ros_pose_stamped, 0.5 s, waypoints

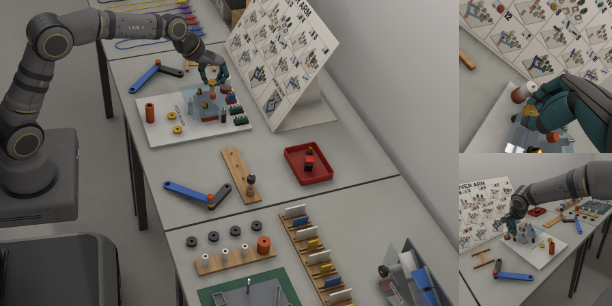R 566 178 64, 1 1 -100, 100 -3 1, 18, tips 12 22 104, 19 52 105, 3 54 105. Camera 353 -1159 1134, 14 69 -71, 99 -16 4
pose: {position: {x: 0.5659, y: 0.1785, z: 0.0636}, orientation: {x: 0.718, y: 0.696, z: 0.005, w: 0.000}}
gripper: {position: 0.0181}
thumb: {thumb_x: 0.0122, thumb_y: 0.0224, thumb_z: 0.1044}
index: {index_x: 0.0190, index_y: 0.0523, index_z: 0.1050}
middle: {middle_x: 0.0035, middle_y: 0.0539, middle_z: 0.1051}

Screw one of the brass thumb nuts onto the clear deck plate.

pose: {position: {x: 0.5667, y: 0.1783, z: 0.0633}, orientation: {x: 0.770, y: 0.638, z: 0.001, w: 0.003}}
gripper: {position: 0.0004}
thumb: {thumb_x: 0.0199, thumb_y: 0.0394, thumb_z: 0.0994}
index: {index_x: 0.0169, index_y: 0.0461, index_z: 0.1026}
middle: {middle_x: 0.0037, middle_y: 0.0483, middle_z: 0.1031}
